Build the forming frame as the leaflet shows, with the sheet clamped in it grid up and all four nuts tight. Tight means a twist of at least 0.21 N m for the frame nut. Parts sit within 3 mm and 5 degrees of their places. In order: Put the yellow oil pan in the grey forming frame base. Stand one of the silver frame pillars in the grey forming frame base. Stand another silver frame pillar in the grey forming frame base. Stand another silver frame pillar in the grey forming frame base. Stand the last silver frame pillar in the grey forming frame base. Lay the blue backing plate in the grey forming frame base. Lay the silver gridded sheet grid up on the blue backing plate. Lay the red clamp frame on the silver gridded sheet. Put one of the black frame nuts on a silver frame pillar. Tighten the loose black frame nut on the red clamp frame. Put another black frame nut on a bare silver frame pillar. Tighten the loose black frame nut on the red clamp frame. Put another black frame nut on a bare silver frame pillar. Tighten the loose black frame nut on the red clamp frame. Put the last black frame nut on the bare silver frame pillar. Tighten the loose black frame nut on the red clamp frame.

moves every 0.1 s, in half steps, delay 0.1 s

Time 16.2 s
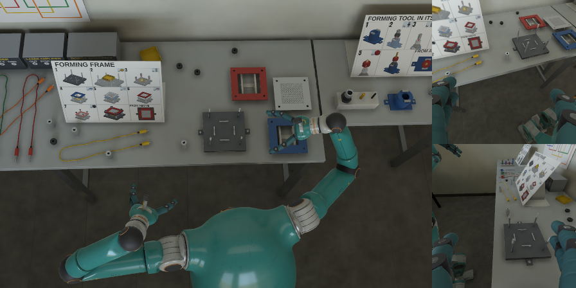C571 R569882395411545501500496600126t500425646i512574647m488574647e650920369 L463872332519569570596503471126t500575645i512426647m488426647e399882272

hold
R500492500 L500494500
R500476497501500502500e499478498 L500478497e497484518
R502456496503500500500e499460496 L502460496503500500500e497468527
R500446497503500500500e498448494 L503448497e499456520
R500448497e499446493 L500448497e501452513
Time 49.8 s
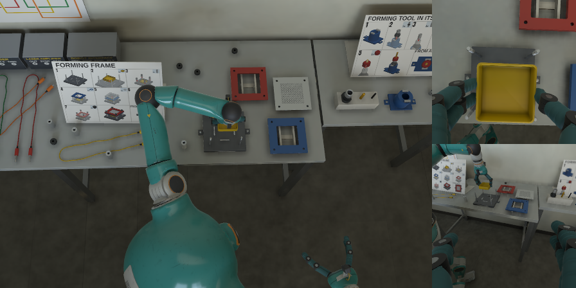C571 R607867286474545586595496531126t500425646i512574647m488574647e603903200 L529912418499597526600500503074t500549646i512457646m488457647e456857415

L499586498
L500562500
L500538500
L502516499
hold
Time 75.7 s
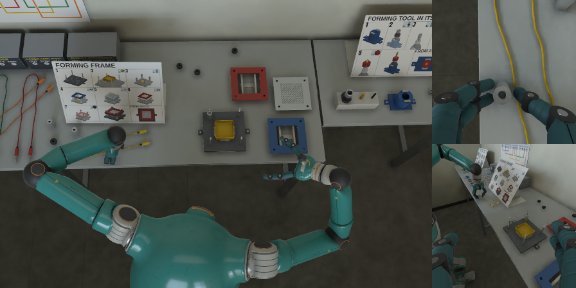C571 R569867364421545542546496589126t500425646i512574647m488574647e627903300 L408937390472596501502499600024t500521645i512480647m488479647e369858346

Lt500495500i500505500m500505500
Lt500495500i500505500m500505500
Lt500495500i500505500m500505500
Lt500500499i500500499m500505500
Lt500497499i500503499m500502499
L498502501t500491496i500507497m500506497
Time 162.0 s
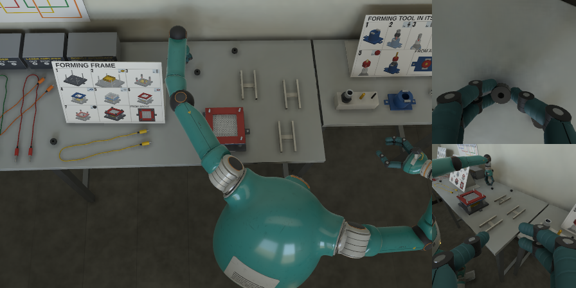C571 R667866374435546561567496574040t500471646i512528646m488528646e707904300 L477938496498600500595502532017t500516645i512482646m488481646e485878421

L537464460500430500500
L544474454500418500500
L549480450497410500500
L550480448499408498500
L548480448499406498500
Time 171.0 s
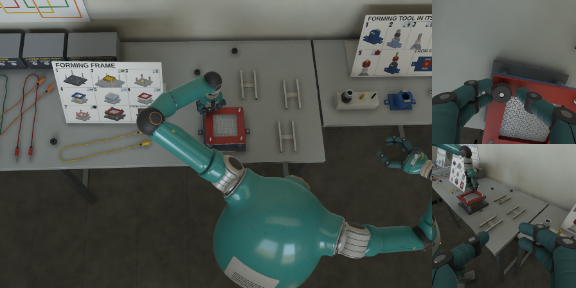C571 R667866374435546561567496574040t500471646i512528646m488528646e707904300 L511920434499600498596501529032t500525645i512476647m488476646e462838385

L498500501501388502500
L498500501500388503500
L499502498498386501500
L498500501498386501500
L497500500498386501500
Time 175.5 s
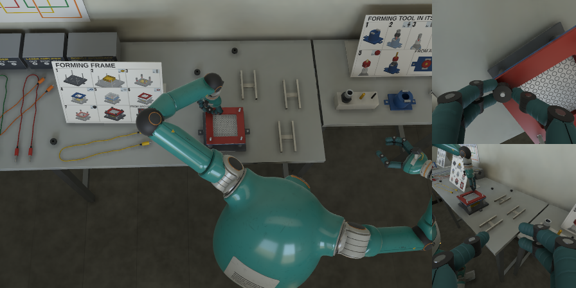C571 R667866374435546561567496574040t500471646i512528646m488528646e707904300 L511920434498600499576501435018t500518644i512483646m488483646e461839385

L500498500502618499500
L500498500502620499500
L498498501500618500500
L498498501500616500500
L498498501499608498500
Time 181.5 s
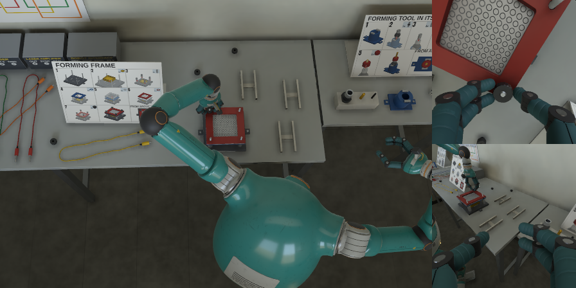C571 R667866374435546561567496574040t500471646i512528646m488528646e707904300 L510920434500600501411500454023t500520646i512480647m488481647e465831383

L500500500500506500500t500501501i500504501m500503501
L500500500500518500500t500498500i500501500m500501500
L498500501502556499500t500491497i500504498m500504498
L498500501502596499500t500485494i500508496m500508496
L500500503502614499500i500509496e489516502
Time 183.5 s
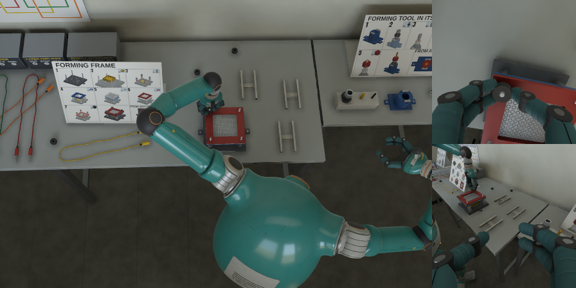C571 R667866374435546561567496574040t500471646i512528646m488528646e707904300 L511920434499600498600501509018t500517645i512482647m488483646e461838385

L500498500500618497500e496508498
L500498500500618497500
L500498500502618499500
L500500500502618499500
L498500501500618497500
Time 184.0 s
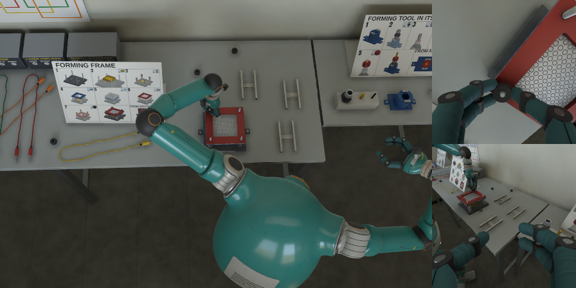C571 R667866374435546561567496574040t500471646i512528646m488528646e707904300 L511920433498600500552501415018t500518645i512483647m488483646e461839385

L498498501499618498500
L498498501502618499500
L498500501502610499500
L498498501500568500500
L501498502500524500500
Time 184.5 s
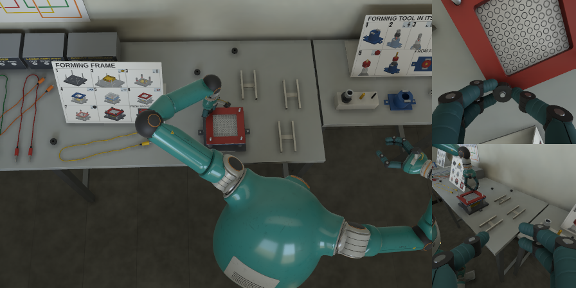C571 R667866374435546561567496574040t500471646i512528646m488528646e707904300 L510920433499600502448501414018t500518645i512483647m488483646e460839383

hold
hold
L500498500500496500500t500489496i500508497m500508497
L500498500500490500500t500496499i500503499m500503499
L501498502500478500500t500501500i500499500m500499500
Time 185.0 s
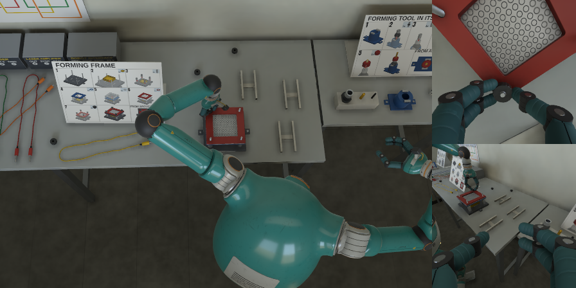C571 R667866374435546561567496574040t500471646i512528646m488528646e707904300 L510920433499600502440501420018t500518645i512483647m488483646e460839383

L500500500500462500500t500502500i500498500m500498500e497506503
L502500499498432501500t500503500i500496500m500496500
L503500500498402501500t500503500i500496500m500496500
L503502500498388501500t500505500i500495500m500495500
L503500500501384502500t500503500
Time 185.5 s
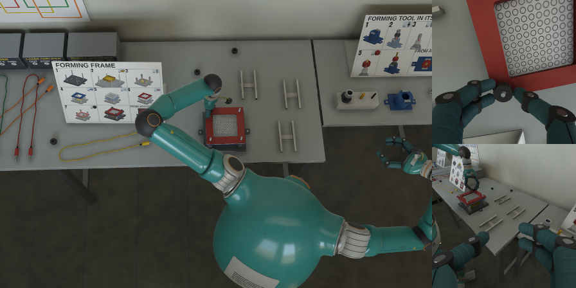C571 R667867374435546561567496574040t500471646i512528646m488528646e707904300 L511920434498600501488500401026t500522646i512479647m488480646e460839384

L502500499501384502500m500498500
L500500500498384501500
L501500502498384501500
L503500503501384502500e500504503
L501500502501384502500
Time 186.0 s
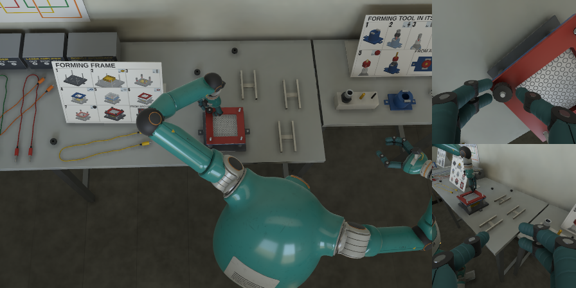C571 R667867374435546561567496574040t500471646i512528646m488528646e707904300 L511920434498600499583501444032t500525646i512476647m488476646e461839385

L500500503498384501500
L498500504498384501500
L500500503500384500500
L498500501501386502500
L497500500500386503500
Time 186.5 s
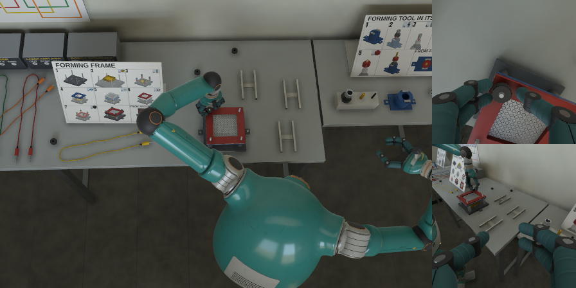C571 R667866374435546561567496574040t500471646i512528646m488528646e707904300 L511920435500600498588500548032t500525646i512476647m488476646e461838385

L498500501498384501500e500498497
L498500501498384501500
L497500500498384501500
L497500500500386503500
L499500498500384503500
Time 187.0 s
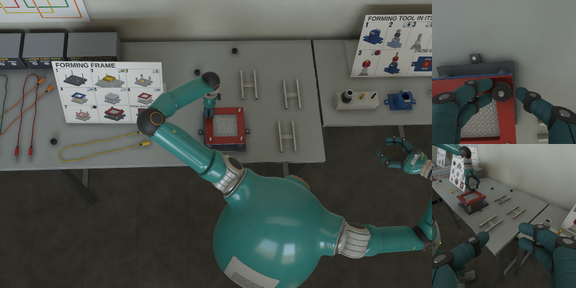C571 R667866374435546561567496574040t500471646i512528646m488528646e707904300 L510920435501600499498501600032t500525646i512476647m488476646e462836384

L499500498500384500500e502492493
L497500497500386500500
L499500498498384501500
L500500497498384501500
L500500497500384503500
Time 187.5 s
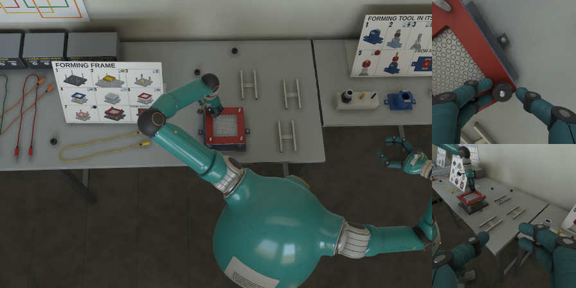C571 R667866374435546561567496574040t500471646i512528646m488528646e707904300 L510920434501600501410501544032t500525646i512476647m488476646e463833383

L500500497500384503500e503494500
L500500497498392501500
L500500500500434500500
L500500500500476500500
hold
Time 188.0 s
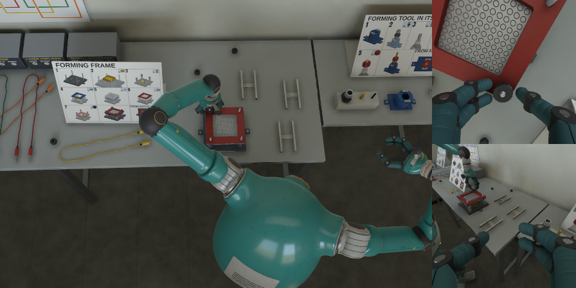C571 R667867374435546561567496574040t500471646i512528646m488528646e707904300 L510920434499600502411500454032t500525646i512476647m488476646e465831383

L500500500
Lt500495500i500505500m500504500
L500500500500502500500t500494500i500511500m500511500
L500500500500504500500t500494500i500507500
L500500500500504500500t500494500i500506500m500505500
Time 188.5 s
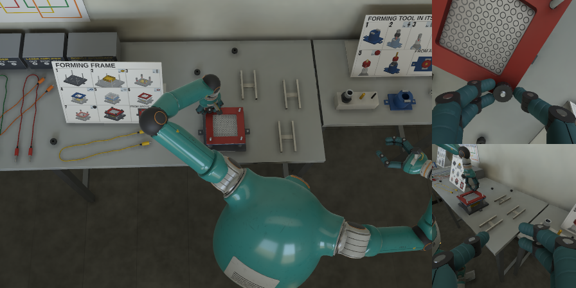C571 R667867374435546561567496574040t500471646i512528646m488528646e707904300 L510920434499600502412500453022t500521646i512481647m488482647e465831383

L500502500500504500500t500496499i500503499m500502499
L499502498500506500500t500491496i500507497m500506497
L500500500500518500500t500486494i500512496m500511496
L498500501500556500500t500485493i500513495m500512495
L500500503500596497500t500485494m500513496
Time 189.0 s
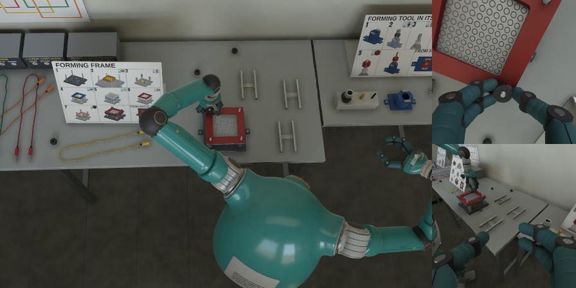C571 R667867374435546561567496574040t500471646i512528646m488528646e707904300 L510920434499600502406500465018t500518645i512483647m488483646e464831383

L500500503500614497500
L500498503502618499500m500512496
L501498504502620499500
L501500504502620499500e491518505
L503500503502618499500
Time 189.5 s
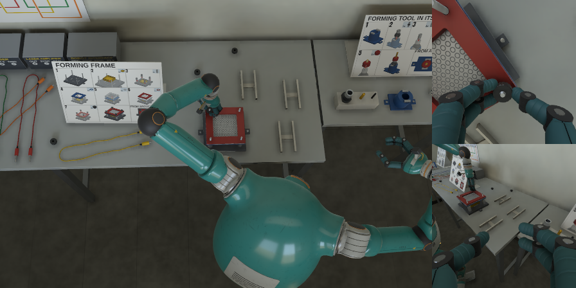C571 R667866374435546561567496574040t500471646i512528646m488528646e707904300 L510920434501600501425501566017t500518645i512483647m488484647e463833383

L503498503502618499500
L503498503502618499500
L503500503502618499500
L504498502502618499500
L504498502502620499500
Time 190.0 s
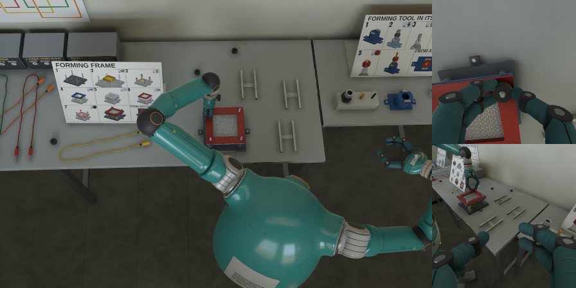C571 R667866374435546561567496574040t500471646i512528646m488528646e707904300 L511920434501600499526501596017t500518645i512483647m488483647e462837384

L504498502500618497500
L503498500500618497500
L503498500502618499500e495512504
L503498500502620499500
L503498500502620499500
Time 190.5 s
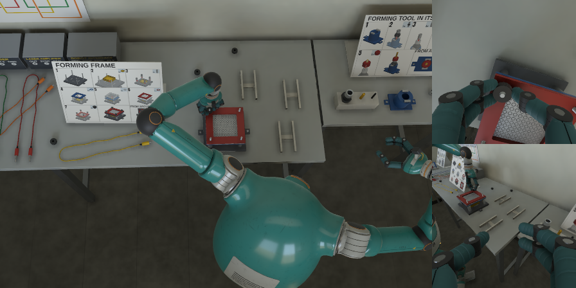C571 R667866374435546561567496574040t500471646i512528646m488528646e707904300 L511920434499600498598501519017t500518645i512483647m488483647e461839386

L502498499500618497500
L502498499500618497500
L500498500500620497500
L500498500502620499500
L500498500502618499500
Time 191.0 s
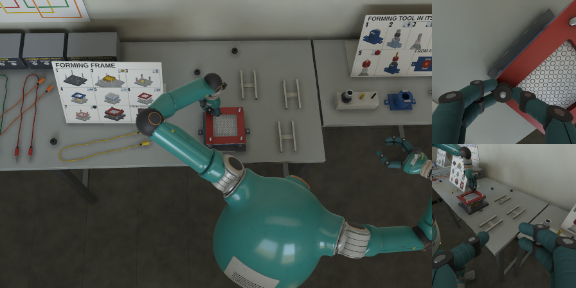C571 R667866374435546561567496574040t500471646i512528646m488528646e707904300 L511921434498600499560501420017t500518645i512484647m488483647e461839385

L500498500500618497500
L498498501500618497500e495506494
L498498501500618497500
L498498501500612500500
L498498501500570500500
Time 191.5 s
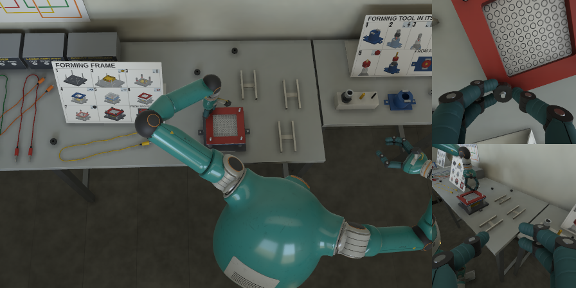C571 R667866374435546561567496574040t500471646i512528646m488528646e707904300 L510921434499600501455501411017t500518645i512484647m488484647e460840384

hold
L500498500
hold
Lt500489496i500509497m500509497
L500498500500496500500t500496499i500503499m500503499
L500498500500490500500t500501500i500499500m500499500
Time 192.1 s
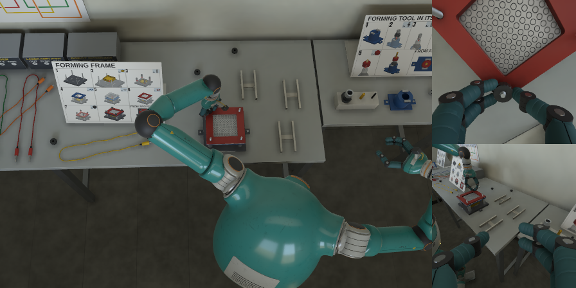C571 R667866374435546561567496574040t500471646i512528646m488528646e707904300 L510921434499600501438501421018t500518646i512484647m488484647e460839384

L500500500500480500500t500502500i500498500m500498500
L500500500500464500500t500503500i500497500m500497500
L502500499498434501500t500504500i500496500m500496500
L502500499498404501500t500505500i500494500m500494500
L503500500500392503500t500503500m500496500
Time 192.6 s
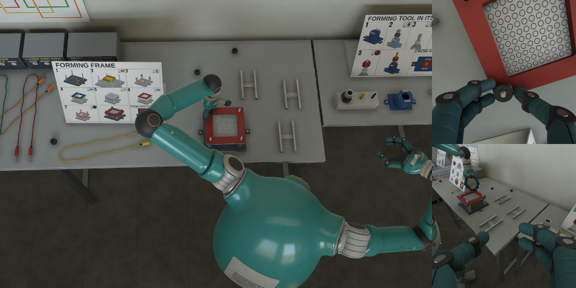C571 R667867374435546561567496574040t500471646i512528646m488528646e707904300 L510920434499600501474500403027t500523646i512479647m488480647e460839384

L503500500500390503500i500497500
L503500500500390500500
L503500500500390500500e500504503
L501500502500390503500
L501500502500390503500
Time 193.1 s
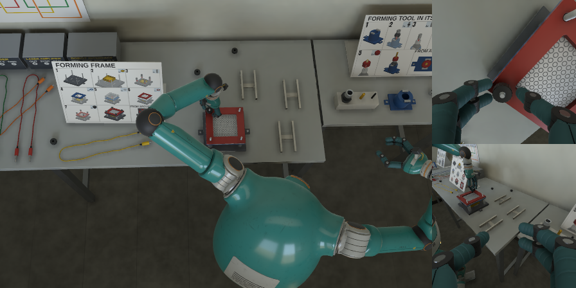C571 R667867374435546561567496574040t500471646i512528646m488528646e707904300 L511920434498600499570501429032t500525646i512476647m488476647e461839385

L500500503500390500500
L500500503500390500500
L498500501498390501500
L500500503500390503500
L500500503500390503500e499500498
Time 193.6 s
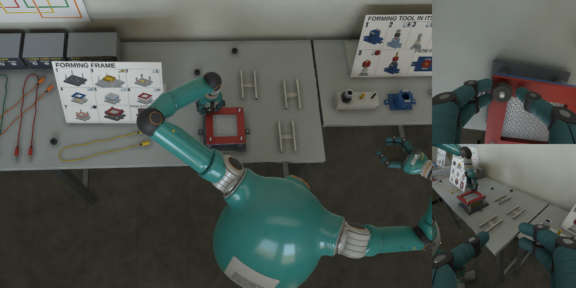C571 R667866374435546561567496574040t500471646i512528646m488528646e707904300 L511920434500600498597501525032t500525646i512476647m488476647e461838385

L498502501500388500500
L498500501500390500500
L497500500498390501500
L497500500498390501500
L497500500500390503500e500496497
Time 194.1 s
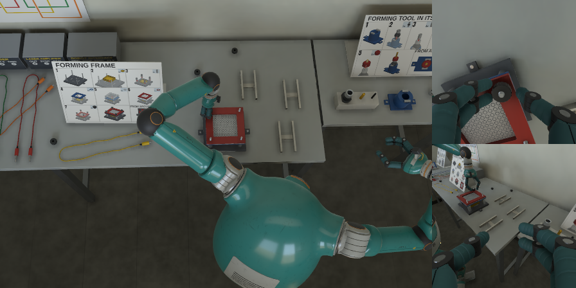C571 R667866374435546561567496574040t500471646i512528646m488528646e707904300 L511921435501600499527501596032t500525646i512476647m488476647e462837385

L499500498500390503500
L499500498498390501500
L499500498498390501500
L499500498500390503500
L499500498500388503500
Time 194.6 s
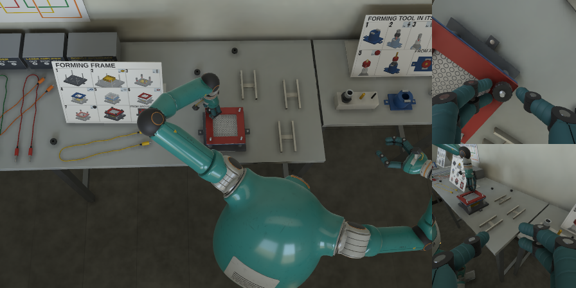C571 R667867374435546561567496574040t500471646i512528646m488528646e707904300 L510920434501600500430500572032t500525646i512476647m488476647e463835383

L499500498500390500500e502494496
L500500497500390500500
L500500497498396501500
L499500498498436501500
L500500500500478500500
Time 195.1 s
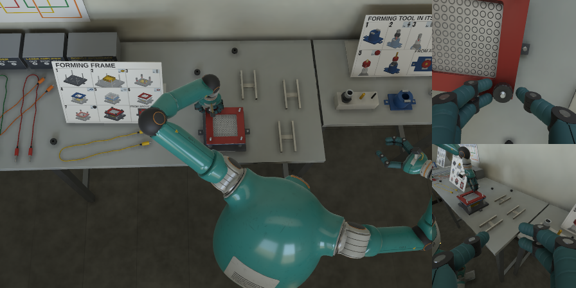C571 R667866374435546561567496574040t500471646i512528646m488528646e707904300 L510920434500600501402500482032t500525646i512476647m488476647e464832383

hold
L500500500
L500500500500500500500t500494500i500505500m500505500
Li500506500m500506500
Lt500494500i500506500m500506500
Lt500494500i500506500m500506500
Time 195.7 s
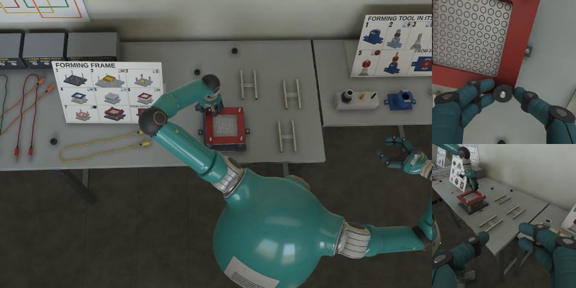C571 R667866374435546561567496574040t500471646i512528646m488528646e707904300 L510920434500600502402500478023t500521646i512480647m488481647e464832383

Lt500496500i500506500m500506500
Lt500497499i500502499m500502499
Lt500488495i500508496m500509496
Lt500479490i500515493m500516493
L500500500500502500500t500473486i500520491m500521491
L500498500500516500500i500519492
L501498502500534500500
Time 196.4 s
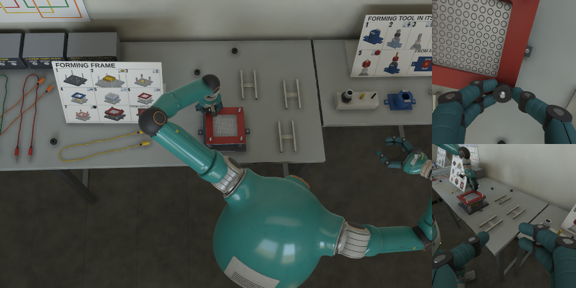C571 R667866374435546561567496574040t500471646i512528646m488528646e707904300 L510921434500600501402500479017t500517645i512483646m488483647e464832383

L501498502502566499500
L500498503502596499500t500475488
L503498503502608499500
L503498503502608499500
L503498503502610499500e493516504
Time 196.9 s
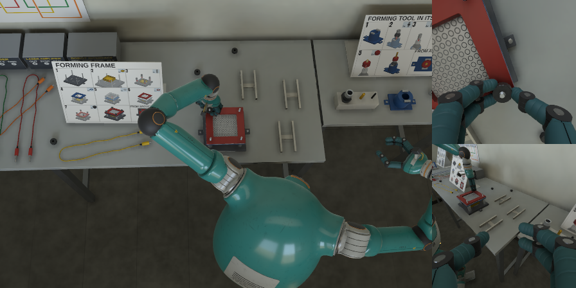C571 R667866374435546561567496574040t500471646i512528646m488528646e707904300 L510921434501600501411500545016t500517645i512483646m488484647e463833383

L503498503500612500500
L503498503499610498500
L504498502500610497500
L504498502502610499500
L503498500502610499500
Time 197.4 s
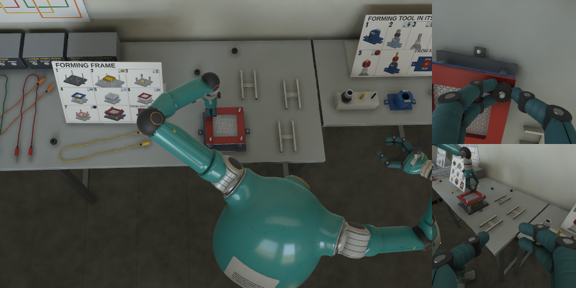C571 R667866374435546561567496574040t500471646i512528646m488528646e707904300 L510921435501600499494501600016t500517645i512483646m488483647e462837384

L503498500502610499500
L503498500502610499500
L500498500500610497500
L498498501500610497500
L497498503502610499500e496510501
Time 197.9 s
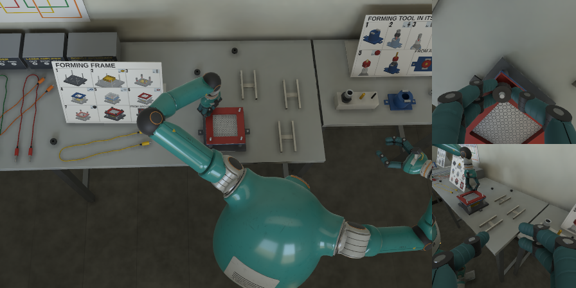C571 R667866374435546561567496574040t500471646i512528646m488528646e707904300 L511921434500600498583501556016t500517645i512483646m488483647e462838385

L495498504502610499500
L497498505502610499500
L497498508502610499500
L498498510502612499500
L499498508502610499500
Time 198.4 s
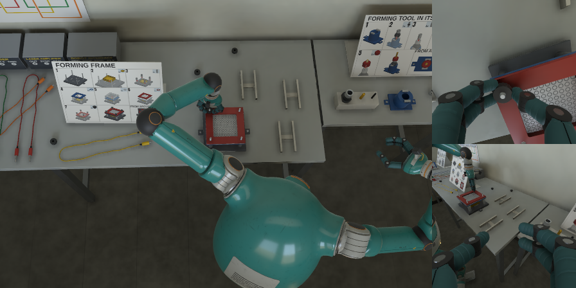C571 R667866374435545561567496574040t500471646i512528646m488528646e707904300 L511921434499600498591500458017t500518646i512484646m488484647e461840386

L501498507502600499500
L501498507502588499500t500474487i500516494
L498498504501574502500i500508497m500522490
L494498502503558500500i500502500m500523490
L491498502500534500500i500496503m500524489
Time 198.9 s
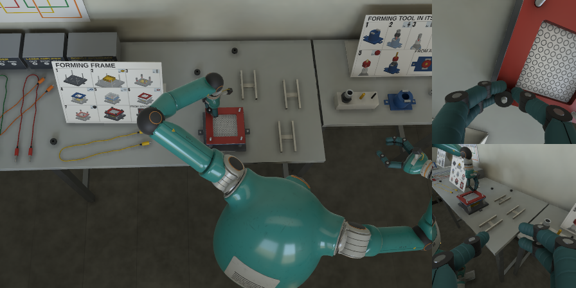C571 R668867374435545561567497574040t500471646i512528646m488528646e707904300 L513921435498600500526500403011t500518646i512497641m488482647e461840387

Li500504498m500522491
hold
L488498505501500502500
Li500501499m500523490
Li500501499m500522490
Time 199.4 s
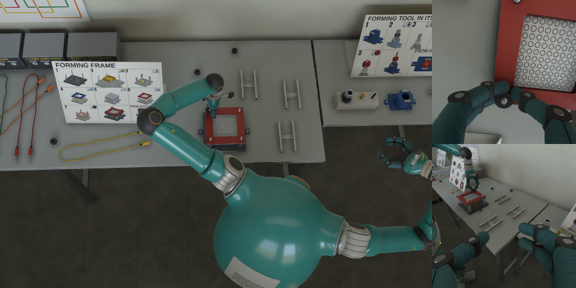C571 R668867374435545561567496574040t500471646i512528646m488528646e707904300 L513921434499600500511500401009t500518645i512500640m488482647e461840386

Lt500480491i500501500m500517493
Lt500493497i500501500m500506498
L487498503501498502500t500501500i500499500m500499500
L487500501501484502500t500502500i500497500m500498500
L489500499500468503500t500502500i500495501m500497500
L490502498498452501500t500502499i500492502m500496500e497502497
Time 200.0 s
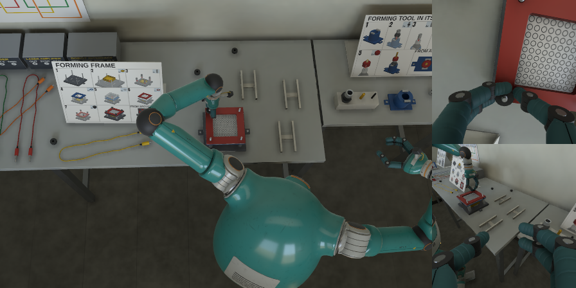C571 R667867374435545561567496574040t500471646i512528646m488528646e707904300 L512920434499600501518501402013t500521646i512502638m488480647e461839385

L490502498501442502500t500508499i500478506m500491499e496502495
L490502498501436502500t500506500i500472509
L490504495498440501500i500465509m500497500
L493506495498462501500i500469506
L500500497500486500500i500490502
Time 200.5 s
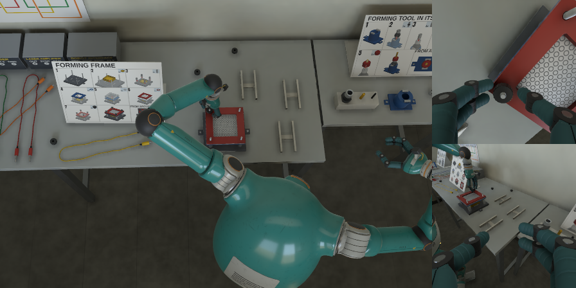C571 R667867374435546561567497574040t500471646i512528646m488528646e707904300 L511921434499600501564502423038t500528646i512472646m488472647e460839385

L502500499i500504500
Li500510500m500501500
Lt500495500i500504499m500505500
Lt500494500i500506500m500505500
Lt500494500i500506500m500505500
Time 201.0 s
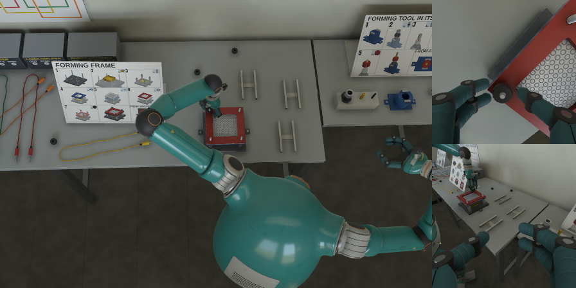C571 R667866374435546561567496574040t500471646i512528646m488528646e707904300 L511921434499600501566502425035t500525646i512471647m488476647e461839385

Lt500494500m500505500
Lt500494500i500506500m500505500
Lt500494500i500506500m500506500
Lt500499500i500506500m500501500
L500500503t500500499i500506499m500500499
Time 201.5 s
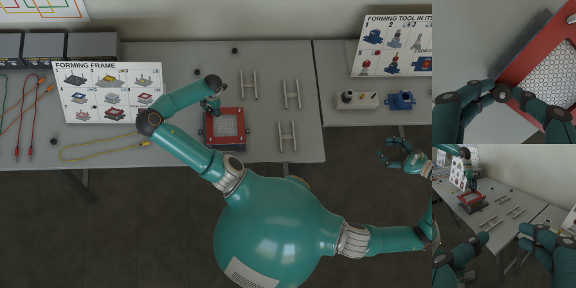C571 R667866374435546561567496574040t500471646i512528646m488528646e707904300 L511921434499600501566502425021t500519646i512480647m488480648e461839385

L500500506t500497499i500502499m500503499
L498500507500502500500t500487495i500507497m500510497
L498500507500506500500t500478491i500513495m500516495
L498500507500518500500t500472487i500517493m500519493
L500498506501530502500t500471486m500520492
